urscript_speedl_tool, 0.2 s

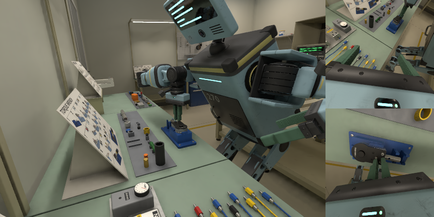R 58 275 756, -1 100 1, -70 -1 71, 10. L 254 173 352, -57 58 59, 72 0 69, 110. Base. Camera 368, -2 28 96, 100 6 0

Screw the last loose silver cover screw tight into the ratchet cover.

speedl(in_tool([0.009, 0.004, 0.005, 0.00, -0.02, -1.39]), a=5) # right
rq_move(232) # right
speedl(in_tool([0.000, 0.000, 0.000, 0.00, 0.00, 0.00]), a=5) # left
rq_move(0) # left
set_base([0.000, 0.000, 0.00])
